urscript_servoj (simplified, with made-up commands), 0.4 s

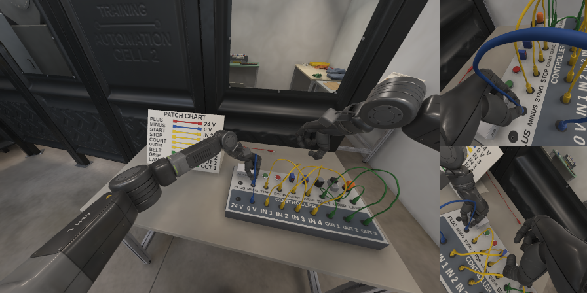R joints 112 68 -88 116 83 -75 38, 461 -273 1093, 0 0 -100, 98 22 0, 12, tips 17 28 107, 18 66 107, 6 44 74, -10 40 66, -22 39 60. L joints 76 2 -73 58 89 -59 -6, 526 -147 905, -27 -16 -95, -51 86 0, 0, tips 15 -36 124, 17 -52 126, 6 -45 63, -10 -42 56, -22 -42 51. Torso joints 283. Base. Head 0 34. Camera 105 -3 1387, 80 0 -61, 0 -100 0
right: servoj([1.9485, 1.1825, -1.5309, 2.0189, 1.4503, -1.3069, 0.6584])
right: rq_move(223)
right: set_thumb([0.017, 0.028, 0.107])
right: set_index([0.018, 0.066, 0.107])
right: set_middle([0.006, 0.044, 0.074])
right: set_ring([-0.010, 0.040, 0.066])
right: set_little([-0.022, 0.039, 0.060])
left: servoj([1.3294, 0.0273, -1.2822, 1.0068, 1.5583, -1.0328, -0.1019])
left: rq_move(255)
left: set_thumb([0.015, -0.036, 0.124])
left: set_index([0.017, -0.052, 0.126])
left: set_middle([0.006, -0.045, 0.063])
left: set_ring([-0.010, -0.042, 0.056])
left: set_little([-0.022, -0.042, 0.051])
set_torso([0.283])
set_base([0.000, 0.000, 0.0000])
set_head([-0.0013, 0.6014])

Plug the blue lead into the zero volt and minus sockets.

right: servoj([1.9480, 1.1820, -1.5312, 2.0173, 1.4504, -1.3064, 0.6576])
right: rq_move(222)
right: set_index([0.017, 0.066, 0.107])
left: servoj([1.3184, 0.0226, -1.2830, 0.9960, 1.5549, -1.0257, -0.1126])
left: set_thumb([0.016, -0.048, 0.120])
left: set_index([0.019, -0.040, 0.121])
left: set_ring([-0.010, -0.042, 0.057])
left: set_little([-0.021, -0.041, 0.052])
set_base([0.000, 0.000, 0.0001])
set_head([-0.0028, 0.6013])
